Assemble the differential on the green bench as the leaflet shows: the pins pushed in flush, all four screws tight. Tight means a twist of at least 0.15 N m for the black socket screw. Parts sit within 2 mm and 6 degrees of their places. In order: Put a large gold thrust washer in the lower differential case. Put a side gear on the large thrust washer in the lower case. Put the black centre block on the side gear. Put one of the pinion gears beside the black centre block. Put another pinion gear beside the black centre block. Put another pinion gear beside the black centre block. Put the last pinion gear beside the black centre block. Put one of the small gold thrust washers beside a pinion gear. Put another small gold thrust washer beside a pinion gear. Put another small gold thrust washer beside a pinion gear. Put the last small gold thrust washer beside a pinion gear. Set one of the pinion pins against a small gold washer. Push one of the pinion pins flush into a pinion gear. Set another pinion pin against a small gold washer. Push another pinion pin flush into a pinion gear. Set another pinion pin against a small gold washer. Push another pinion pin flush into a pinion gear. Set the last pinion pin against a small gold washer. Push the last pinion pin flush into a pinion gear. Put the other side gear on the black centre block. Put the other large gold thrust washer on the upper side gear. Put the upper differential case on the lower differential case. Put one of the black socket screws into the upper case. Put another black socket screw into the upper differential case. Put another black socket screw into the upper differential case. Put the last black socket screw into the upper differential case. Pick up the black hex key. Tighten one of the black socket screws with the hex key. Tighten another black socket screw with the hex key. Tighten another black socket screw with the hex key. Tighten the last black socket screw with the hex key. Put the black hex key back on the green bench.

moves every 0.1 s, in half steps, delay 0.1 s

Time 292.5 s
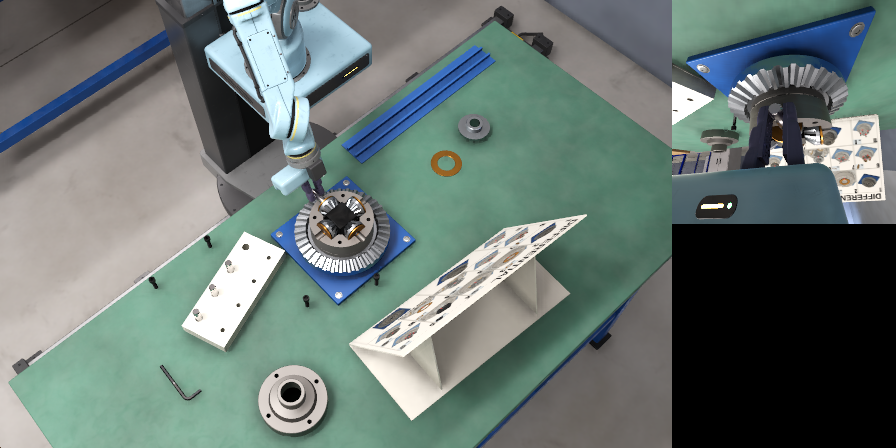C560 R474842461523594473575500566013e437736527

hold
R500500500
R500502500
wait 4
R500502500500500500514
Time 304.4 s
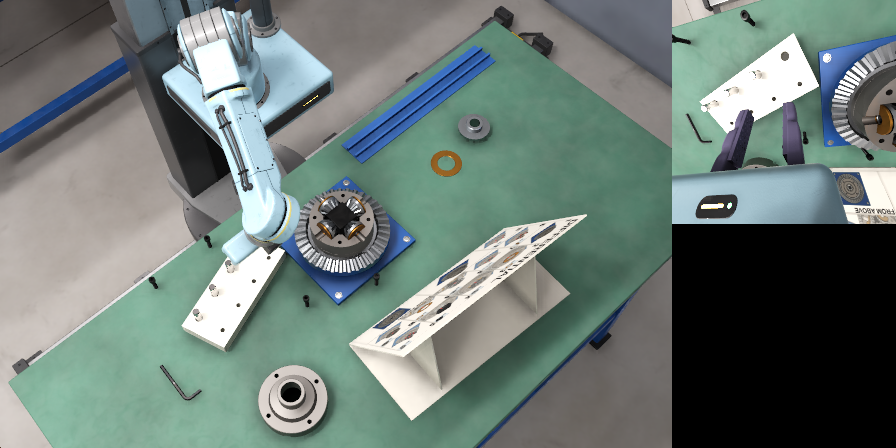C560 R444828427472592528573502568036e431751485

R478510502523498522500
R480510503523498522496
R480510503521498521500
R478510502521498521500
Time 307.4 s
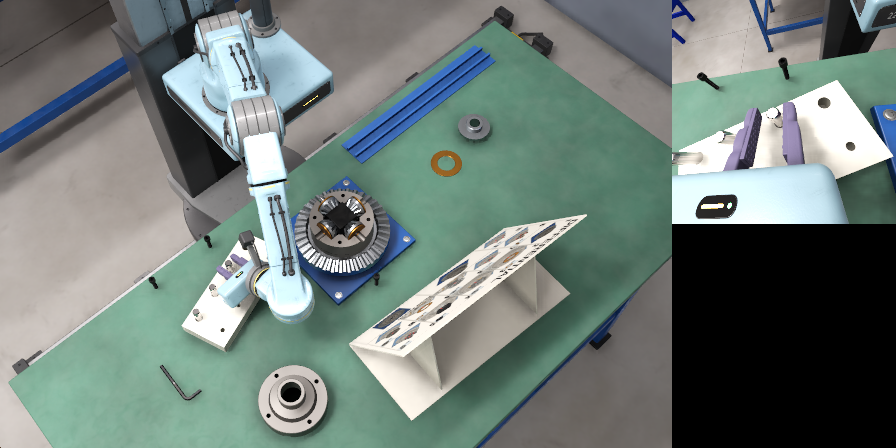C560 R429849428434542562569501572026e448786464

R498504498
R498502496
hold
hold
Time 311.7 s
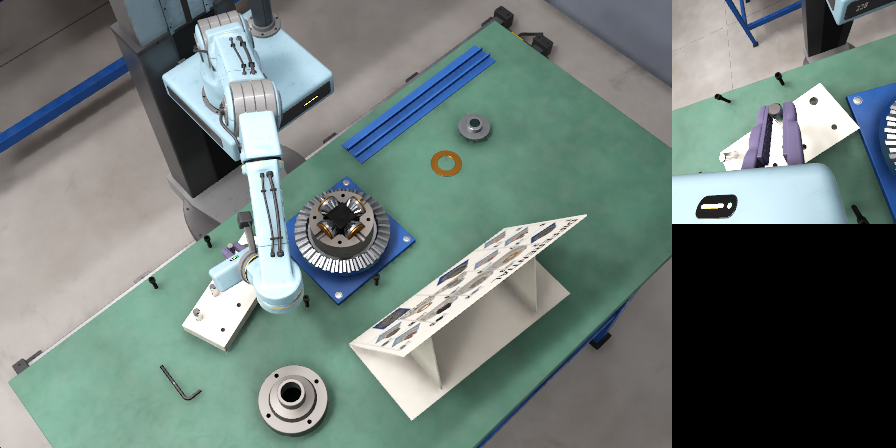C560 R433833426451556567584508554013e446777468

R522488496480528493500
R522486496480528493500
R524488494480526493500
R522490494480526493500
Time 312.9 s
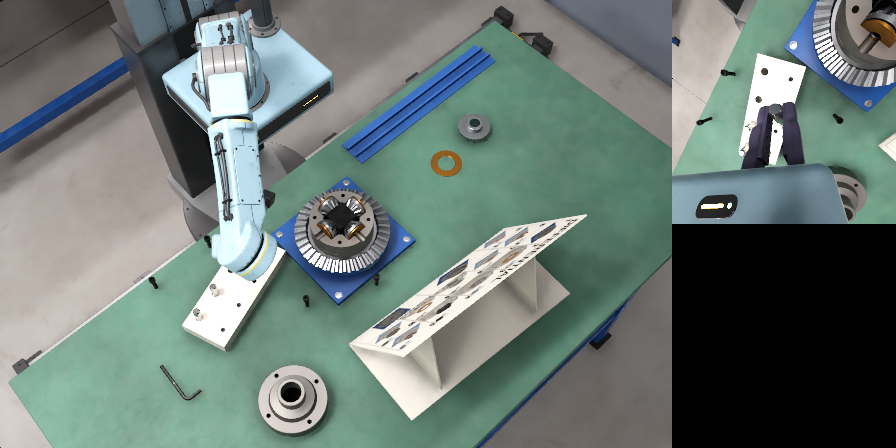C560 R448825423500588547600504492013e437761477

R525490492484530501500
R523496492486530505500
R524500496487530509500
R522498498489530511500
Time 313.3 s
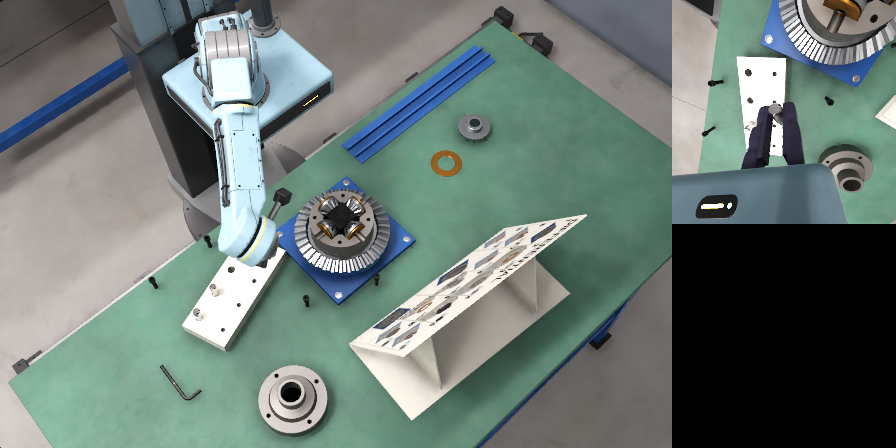C560 R453824421507592538596504472013e439758480

R522496496489530511500
R524498496489530511500
R524496498489530511500
R524498498489530509500
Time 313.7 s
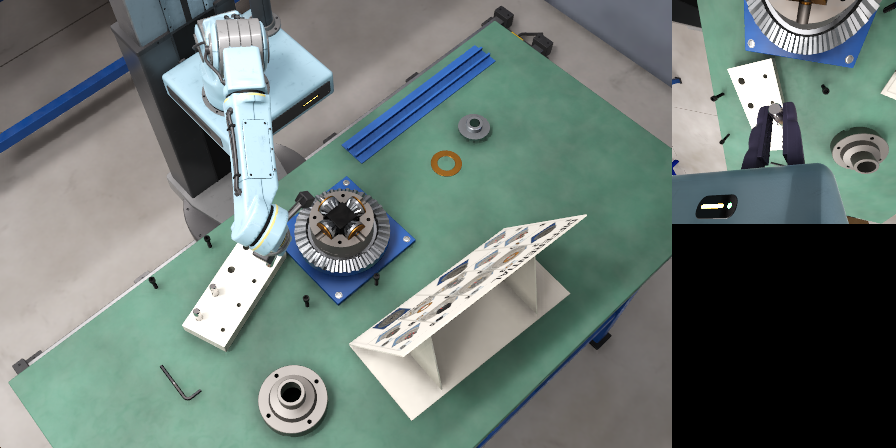C560 R459823420506596527585510447013e445755485

R524500498489530509500
R524500498491530511500
R524498496491530511500
R524498496489530511500
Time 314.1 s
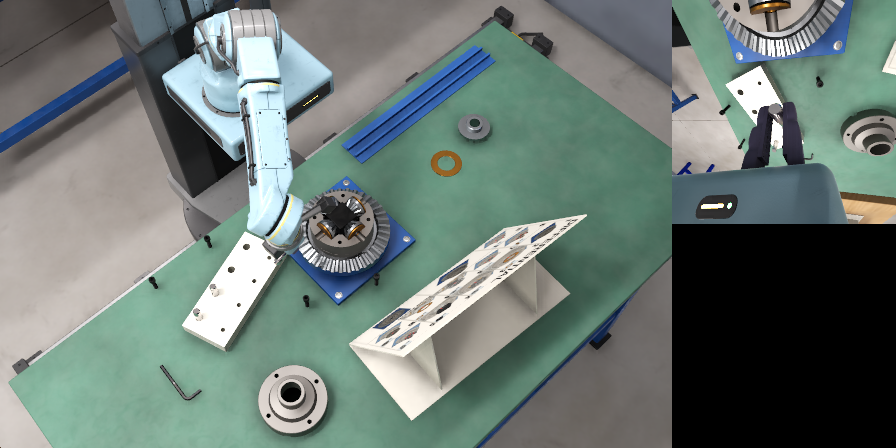C560 R464823419504598519569511429013e450753488

R524500498489530511500
R524498498491530511500
R522498496491530511500
R522498498489530511500
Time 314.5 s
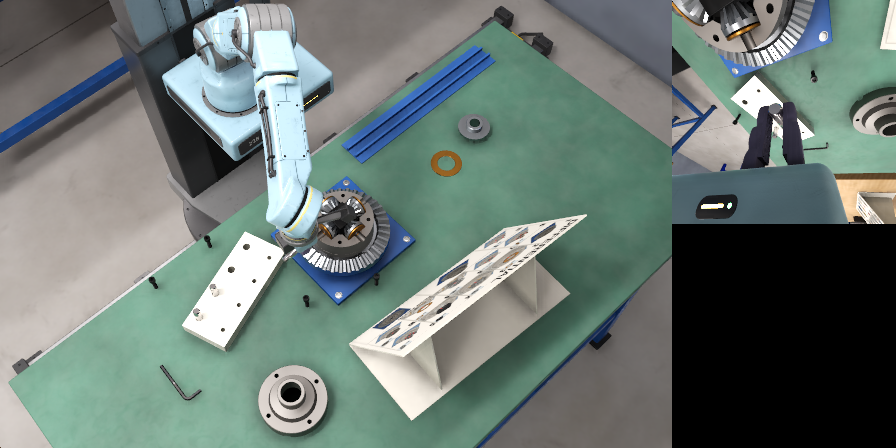C560 R469823419499599512552511415013e455753491

R522496500489530511500
R524496498489530511500
R522498498491528511500
R522498498491530511500
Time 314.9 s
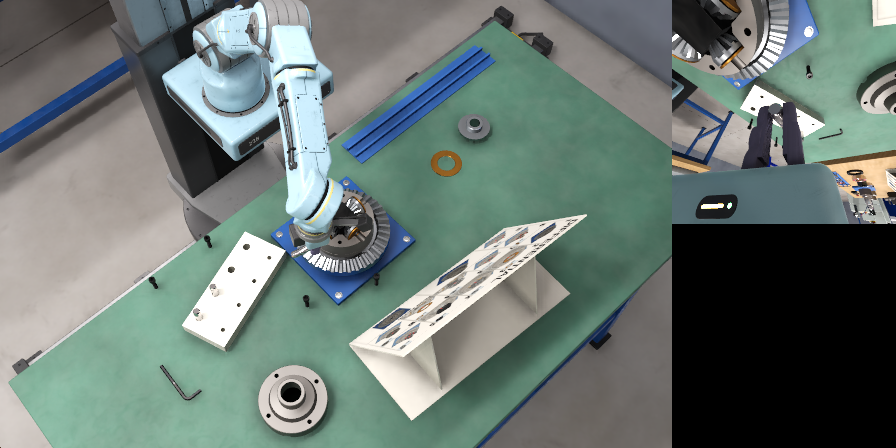C560 R474822418491599505527507404013e463755494

R522498498489530511500
R524498498491530511500
R526498500493532510500
R526500504495532510500
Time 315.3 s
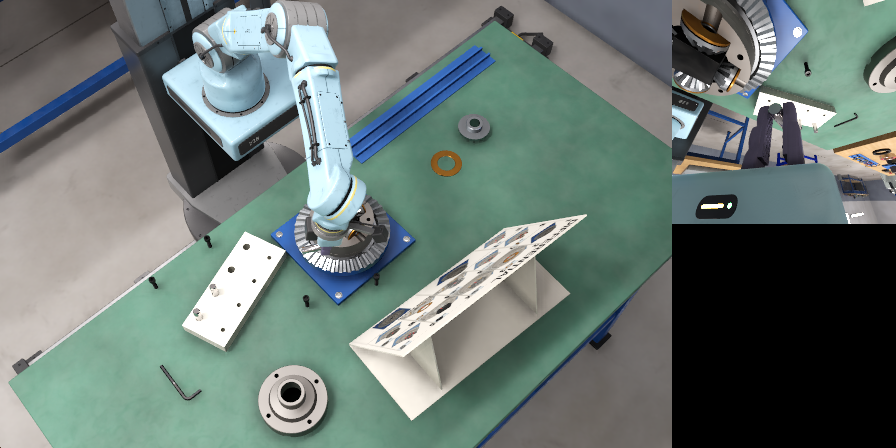C560 R479822418484599501507503400013e468757495

R524504508499532510500
R525506510501532508500
R525508512501532508500
R527508514503532508500
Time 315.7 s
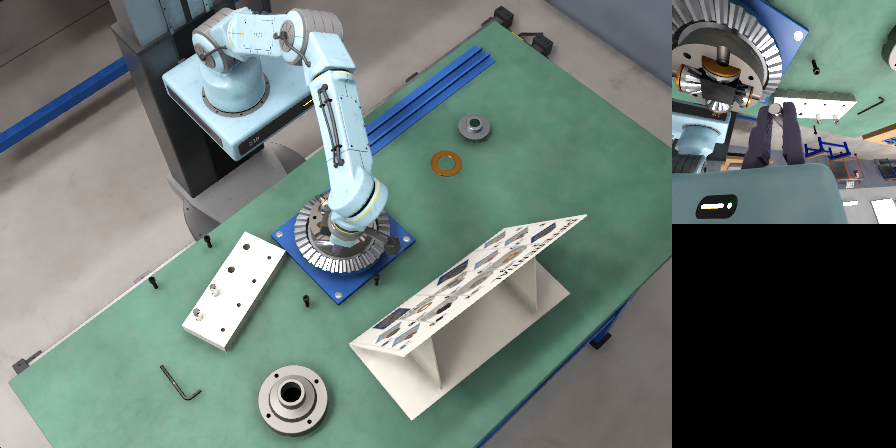C560 R485823419478598505481501402013e474762495

R527510512504532506500
R525510510504532506500
R527508512503532508500
R527510510503532508500
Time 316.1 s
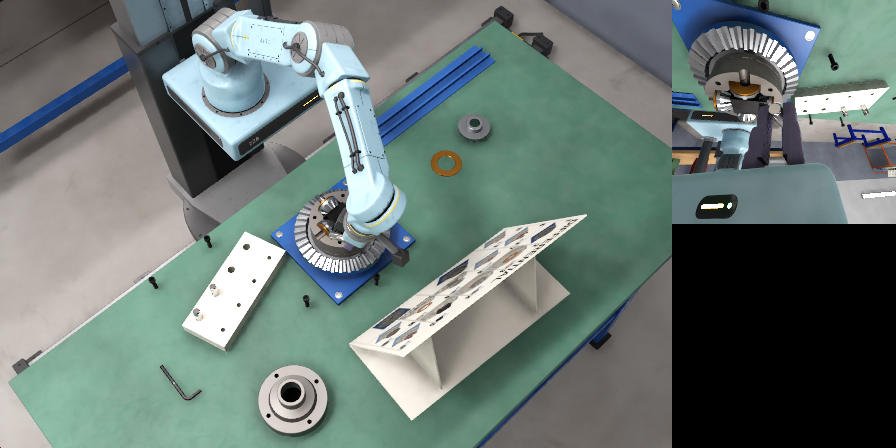C560 R491825422475596515455502411013e480770492

R527510512504532506500
R527510512504532506500
R525510510504530506500
R523512510502528506500
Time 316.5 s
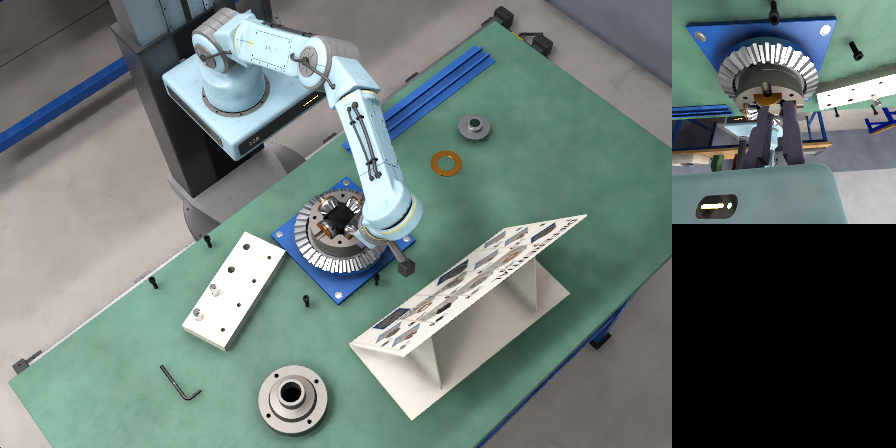C560 R497827425475594524434501425013e483777489

R521512509502524506500
R515522509502516504500
R506534502502510502500
R502534502
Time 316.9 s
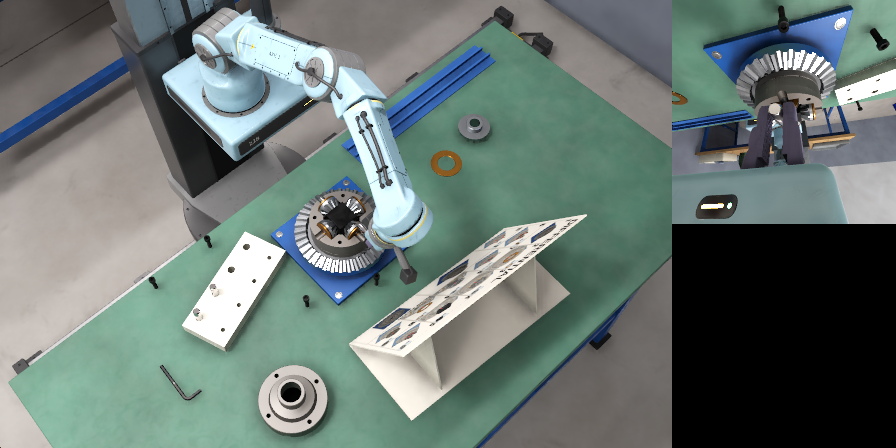C560 R501832426475593528425500434013e485782488

R500528502
R500520504
R500514502
R500508500
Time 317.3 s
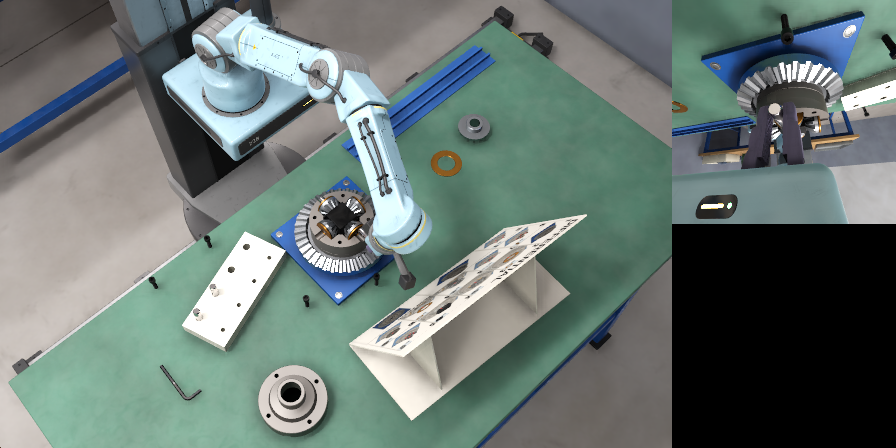C560 R501837427475593528424500434013e486783489

R500502500
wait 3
R498502500
R498506500498500498500
R496508500
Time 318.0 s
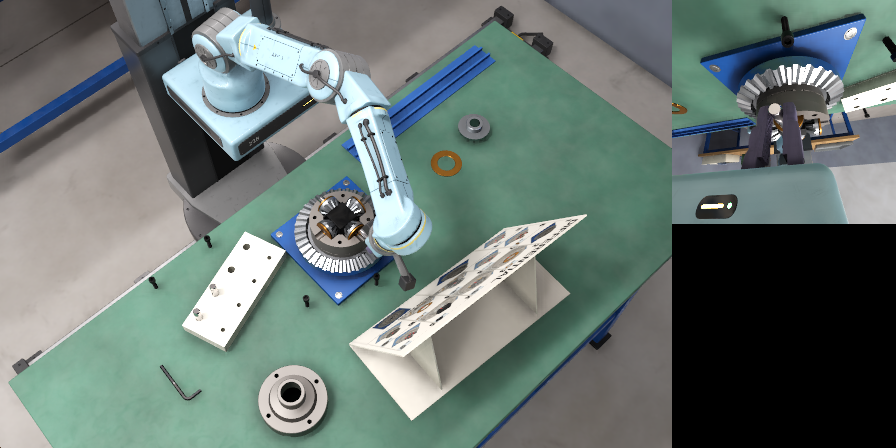C560 R501838427475593528424500435013e486783489

R496508500498500498500
R496508500498500498500
R498506502
R498504502
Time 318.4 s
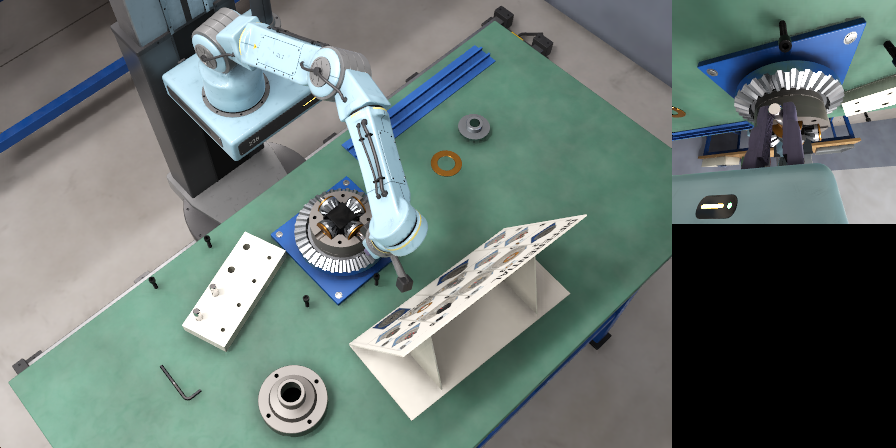C560 R500840427477594527424500435013e487782490

R498506500
R498504502
hold
R500502504
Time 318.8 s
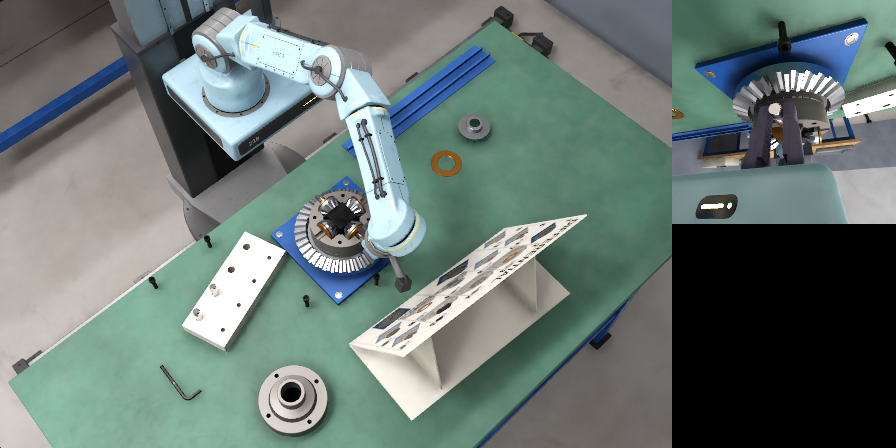C560 R499841427477593527424500435013e487782491

R498502504
R496502504
R496500502
R496500502
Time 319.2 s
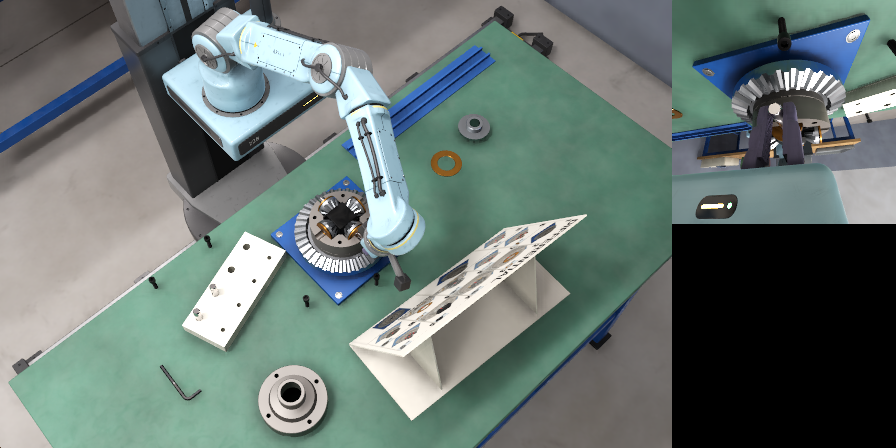C560 R499841428477593527424500434013e487781491

hold
R498500502
R496500504
R496500504
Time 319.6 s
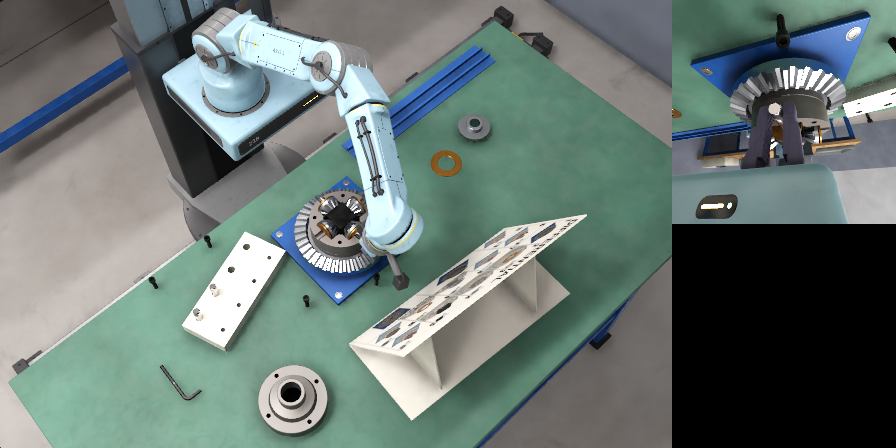C560 R498841428477594527424500435013e487780492

R496500502
R498500502
R496502504
R498502504
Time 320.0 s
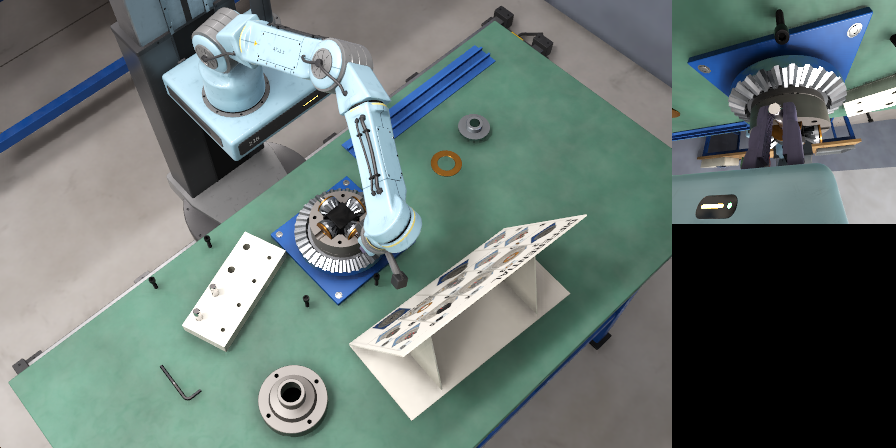C560 R498841429477594527424500435013e488779493

R498502504
hold
R498502502500500500500
hold
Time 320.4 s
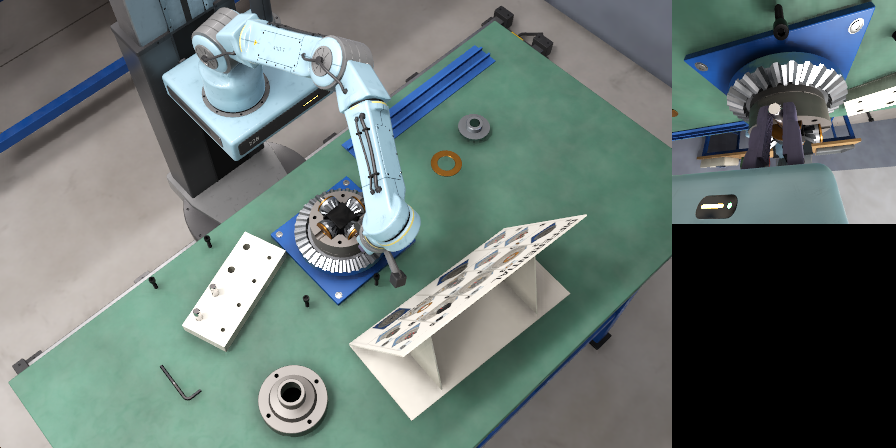C560 R497841430477593527424500435013e488779493

hold
R500502500500500500514
R500502500500500500506
R500500500
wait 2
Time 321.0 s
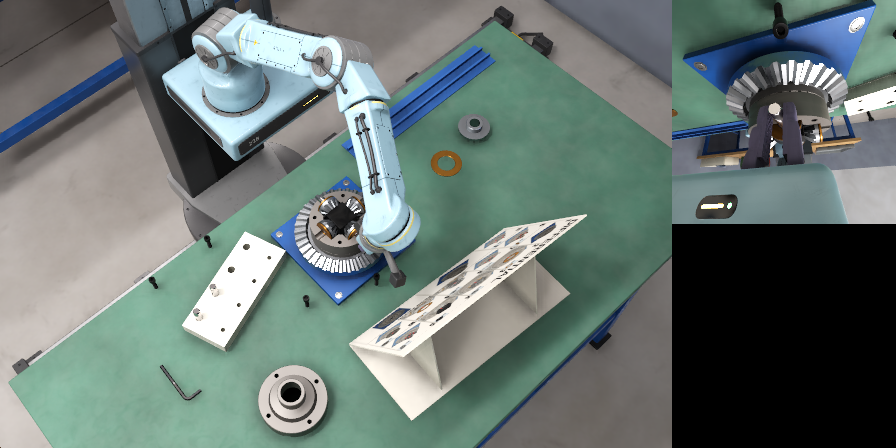C560 R497841430476593527424500435019e488779493

hold
R498500500500500500504
R498500498
R496500496
hold
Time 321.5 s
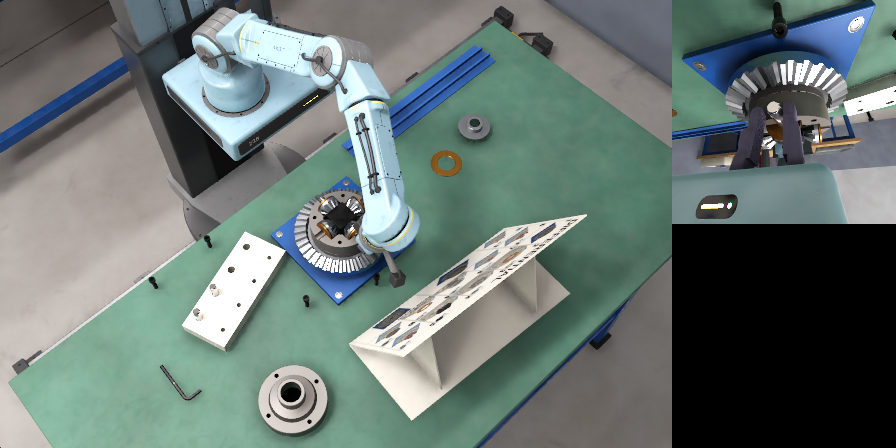C560 R497841430476593527424500435023e488779493

hold
hold
R502500498496500498500
R506500494494500496500
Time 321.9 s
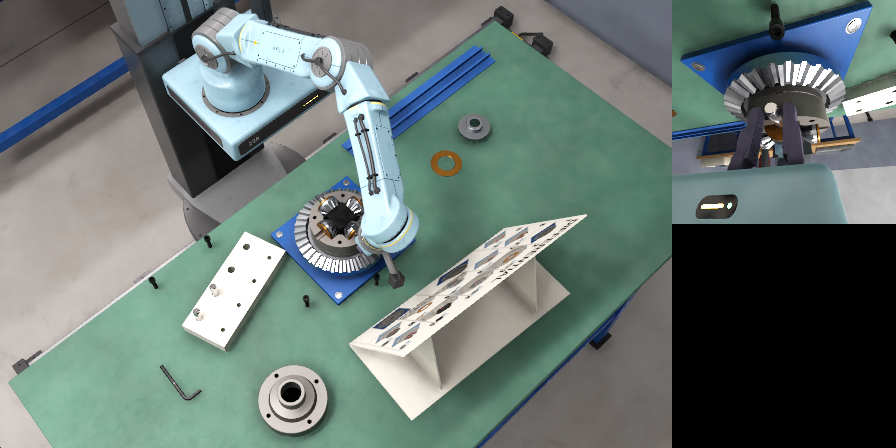C560 R496841429477593527424500435023e488779493

R509500491492500493500
R511500487489500491500
R511498489487500489500
R513500489489500489500
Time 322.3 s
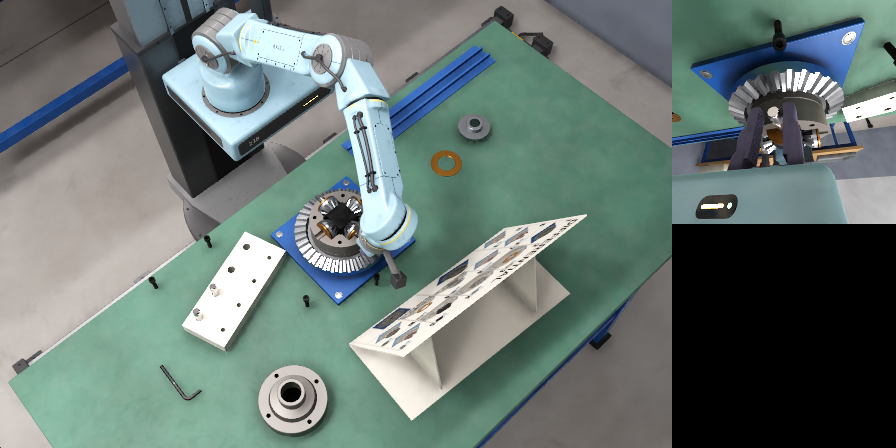C560 R498841427482596520424499435023e488777495

R513502489489500489500
R513502491487500489491
R512500497487500487500
R510502501489500489484
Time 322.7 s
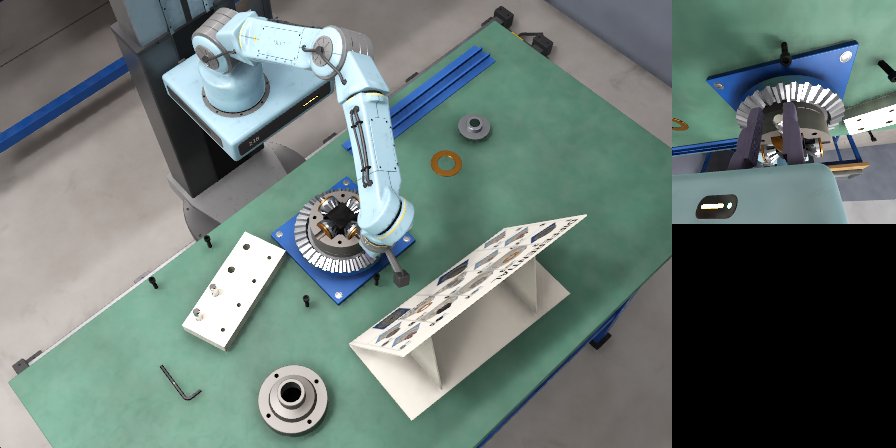C560 R501841425490599511424500435023e488774498

R508502503489500489500
R508502505489500489477e497476520
R504502502490500493500
R502502502494500496500
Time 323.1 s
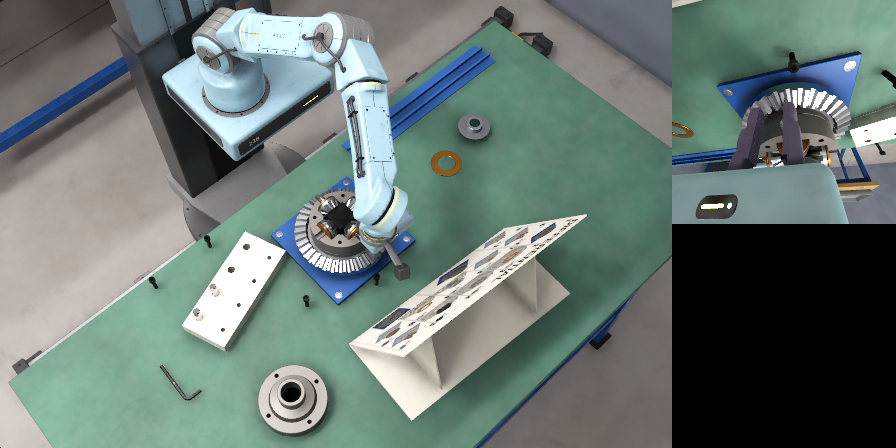C560 R503842425498600503424500435022e488771501

R502500502
R500498500498500498500
hold
R500500500
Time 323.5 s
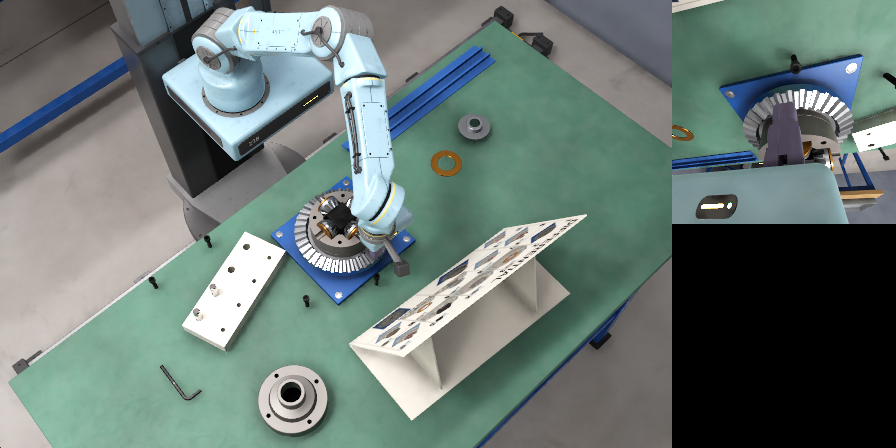C560 R503842426500600500424500435000e488769503

hold
hold
R498500502
R496500506
R493500508
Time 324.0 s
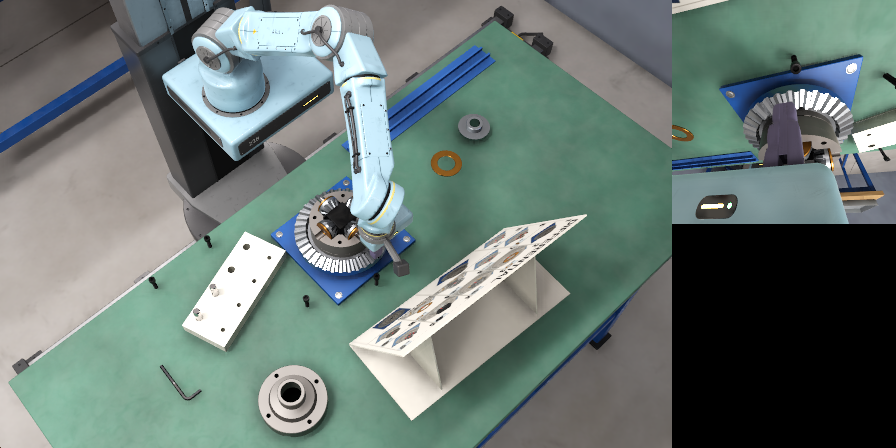C560 R503842426500600500424500435000e488769503

R493500508
R494498506
R496498506
R494500506
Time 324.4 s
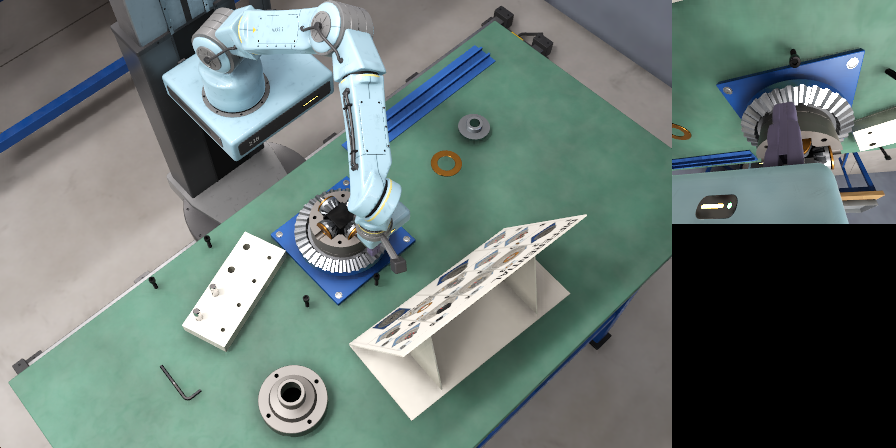C560 R501842427500600500424500435000e488767505

R493502508
R493502508
hold
R498500504
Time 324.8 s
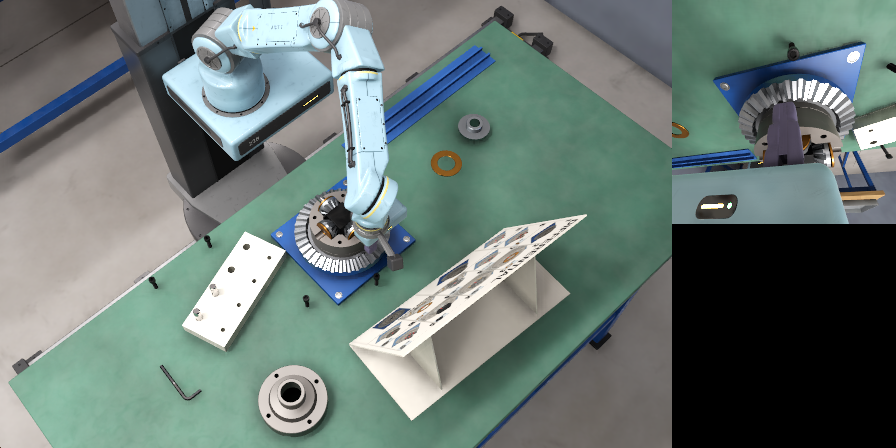C560 R500842429500600500424500435000e488766506

R498498504
R498498504
R498500502
R496500502
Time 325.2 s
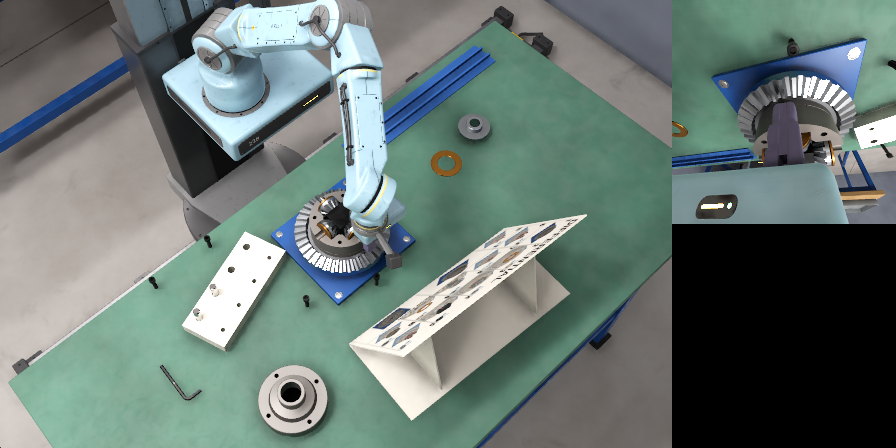C560 R500842430500600500424500435000e487766506

R496500504
hold
R498500504
hold
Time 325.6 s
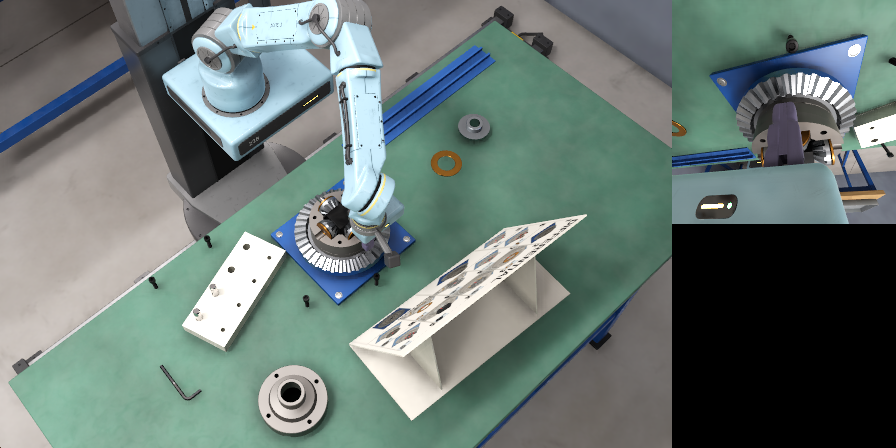C560 R499842430500600500424500435000e487765507

R496498504
R496500504
R496500504
R498500504
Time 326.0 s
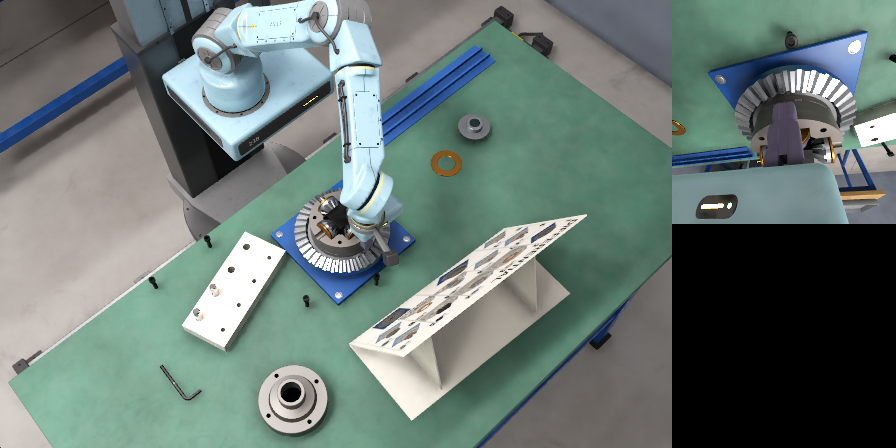C560 R498842431500600500424500435000e487764507

R498500504
R498500504
hold
R498500502
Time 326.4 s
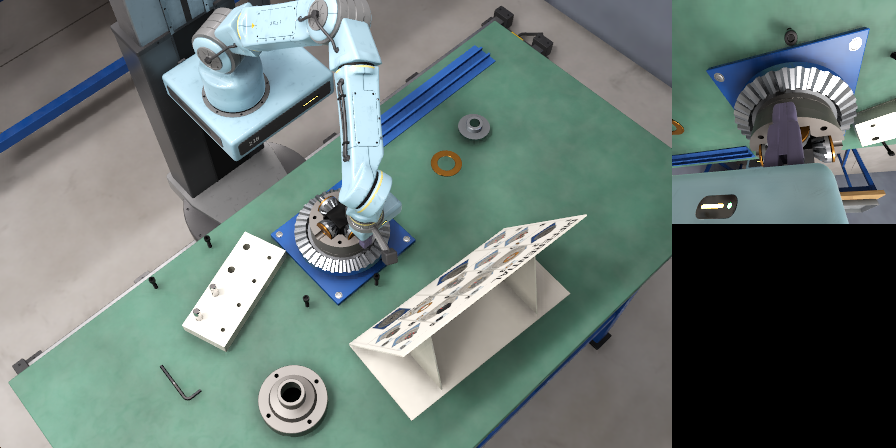C560 R498842432500600500424500435000e487764508

hold
hold
R500500500502500500504
R502496496
R507490492500500500510
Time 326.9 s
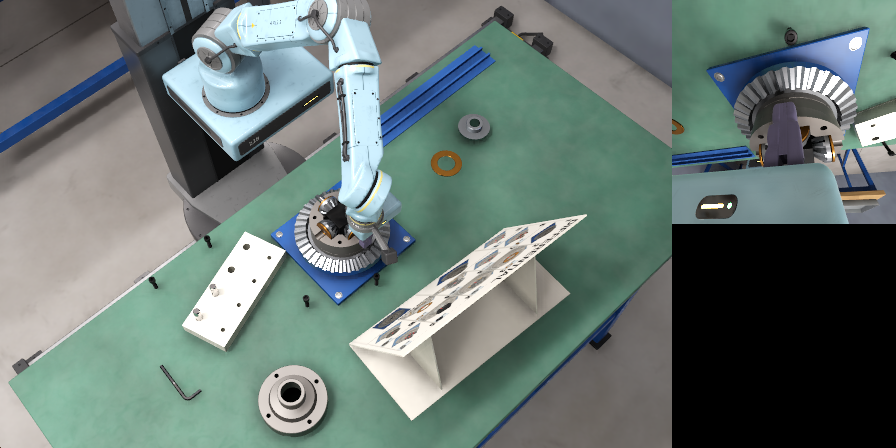C560 R498842431500600501424501435000e487764507

R509484493
R509478493500500502511
R504466494
R498456496500498500510
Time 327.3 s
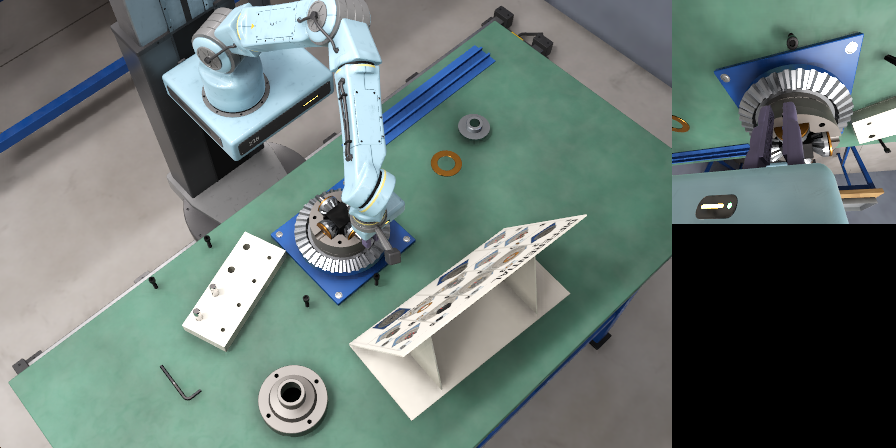C560 R500838430500600500424500435016e487764507

R488454499500496498500
R482460501500494500508
R472468506500488500500
R463476510500482500504
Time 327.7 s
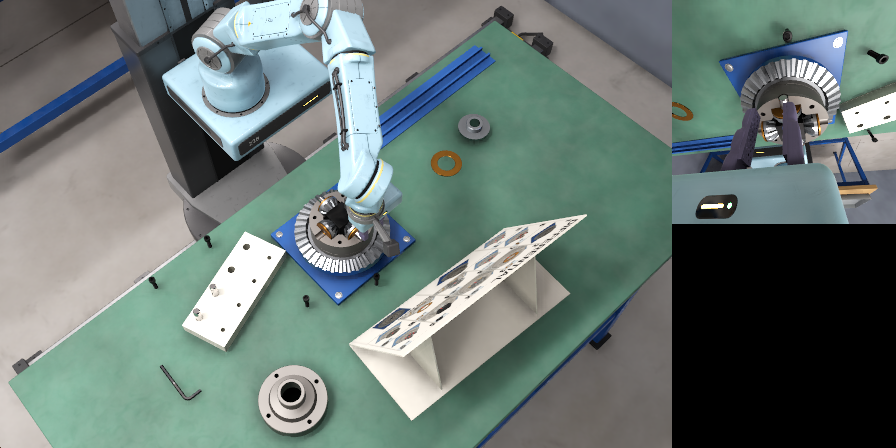C560 R497829430500600500426500433032e483760508

R459480511500480500500
R463482510500480500503
R467484510500484500500
R469488508500486500500
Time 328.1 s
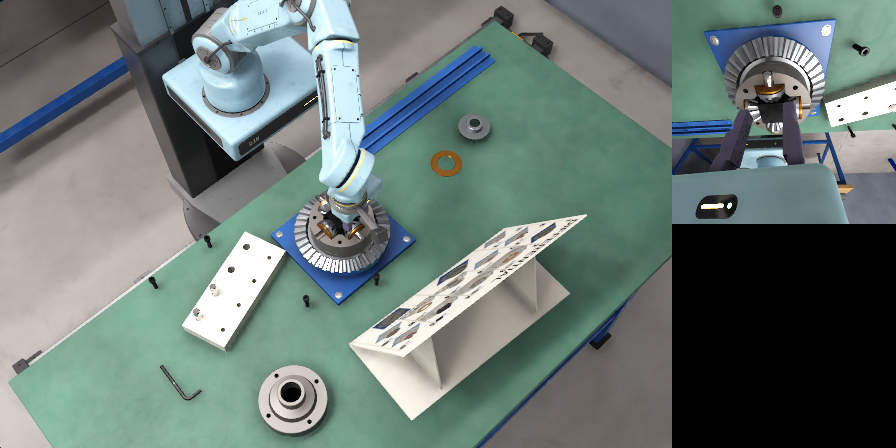C560 R489824432500600500437500423039e477753510

R478492504500488500500
R484494501500492500500
R492498501
R496500500500500502505
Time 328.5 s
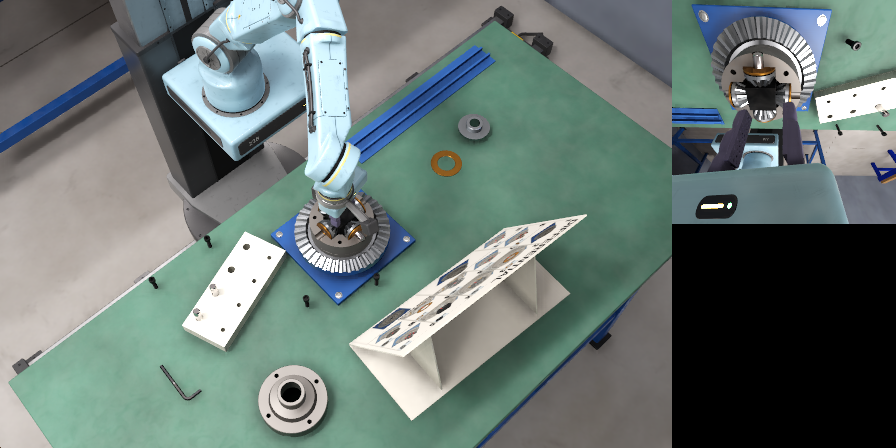C560 R484822433500600500444500417039e473750511

R500500500
hold
R500500500500500500497
hold
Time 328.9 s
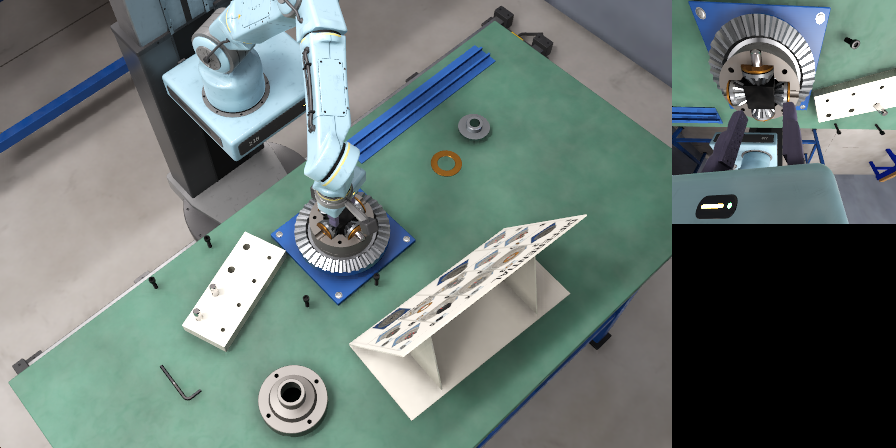C560 R484822433500600500444500417044e474750511

hold
hold
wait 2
R498500498500496500500
R494498496500492498503
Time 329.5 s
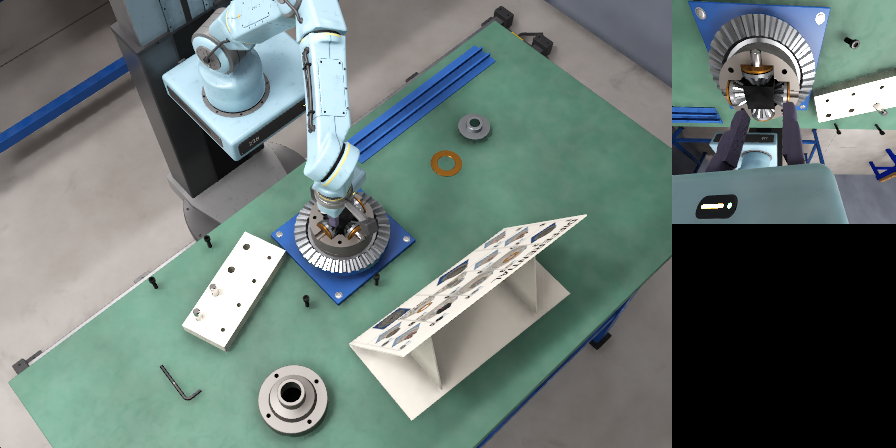C560 R483822433500600500445500416041e473750511

R492498495500488498500
R490498497502486498500
R486498495502482498495
R482498493500478496500
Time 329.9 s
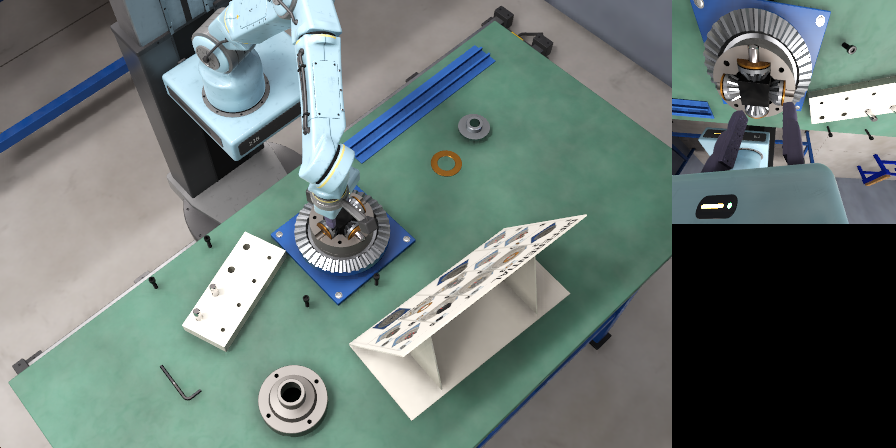C560 R482822432501600501453501412044e472749510

R484500493500474496500
R484500493500472496500
R482500493500470496500
R482498493500470496500
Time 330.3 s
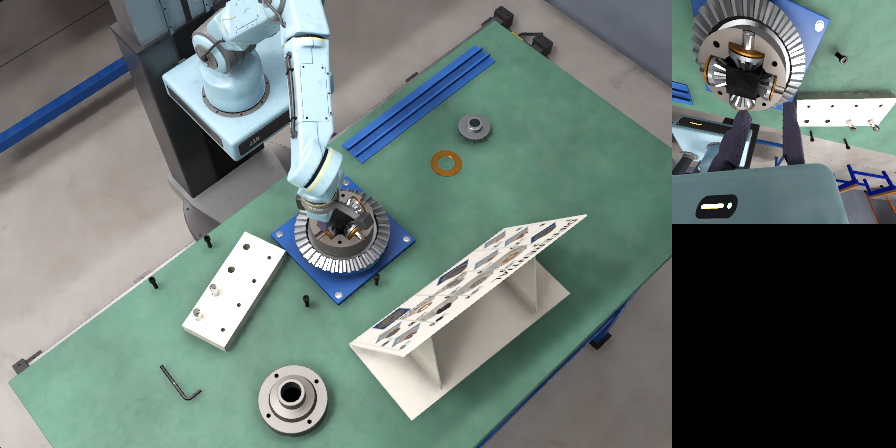C560 R477822430504600501475502403039e466747507

R482498493500470496500
R480500493500470496497
R478500495502468496500
R480500495502470496500
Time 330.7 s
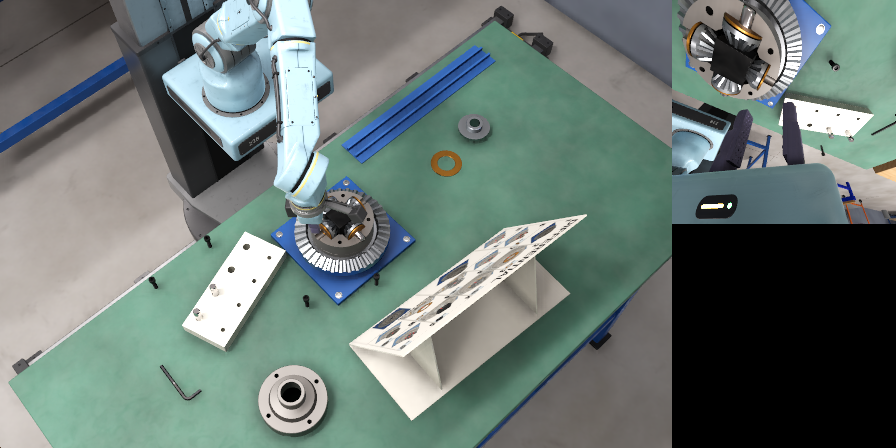C560 R474821429506600503495503400036e462746505

R480498495500470496500
R480498495500470496500
R482498495500470496500
R482498493500470496500
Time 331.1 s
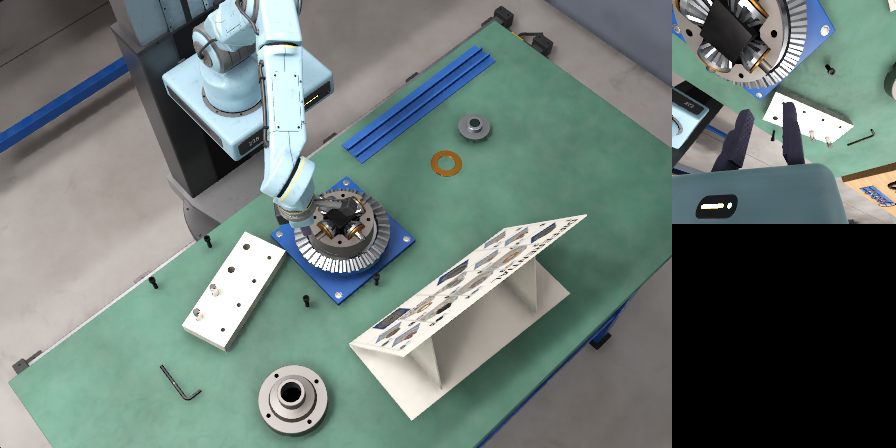C560 R469821428509599506522504403036e456745502

R481498491500470498503
R481500491500470498497
R482502493500470496500
R480500493502470496493
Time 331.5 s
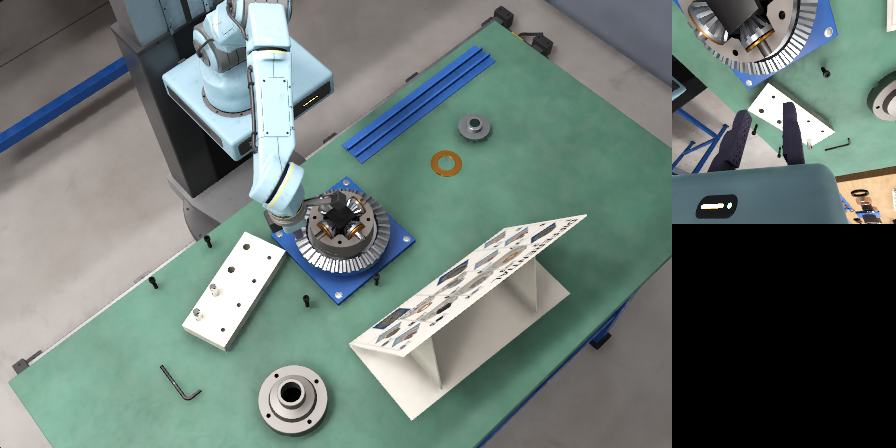C560 R465821426510599508544503410033e452745499

R478498493502468496500
R482498493500470496500
R482498493500470496500
R480500493502470496500
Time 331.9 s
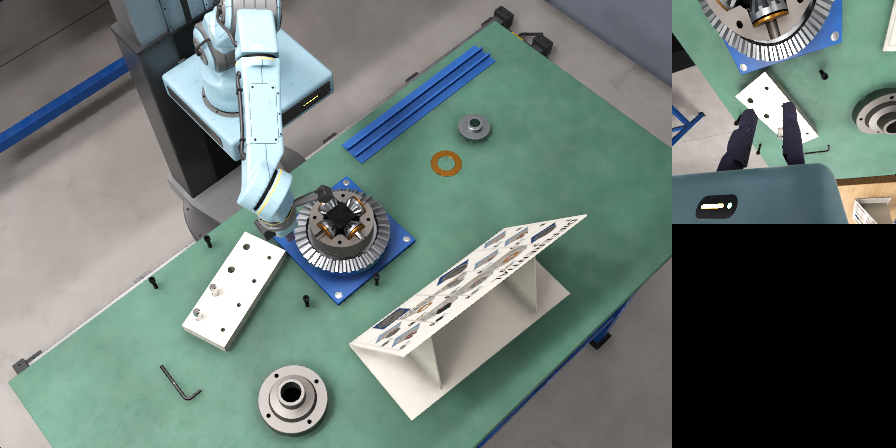C560 R460820424510599511564502423031e448746496

R480502493504470496500
R480502495506470498503
R480504495508472499503
R480506493512472499497
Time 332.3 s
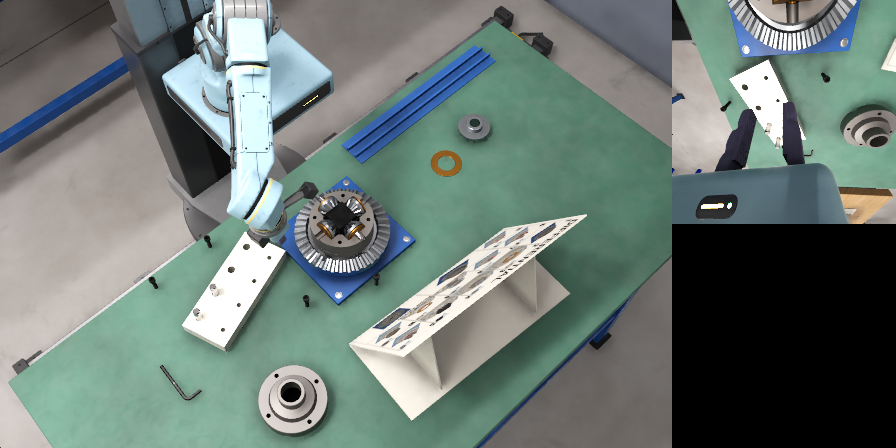C560 R456821423509598517578503438034e446747493

R480508495516474501500
R480510497518474503500
R480510499518474503500
R480510501518476503500
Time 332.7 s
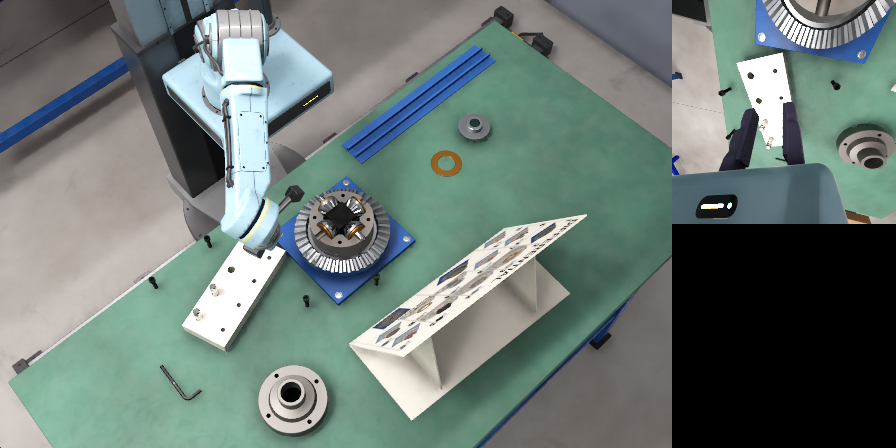C560 R452823422504595530589510456030e443753486

R480508499518476503500
R480508497518476503500
R478510497518474503503
R478508497518474503500
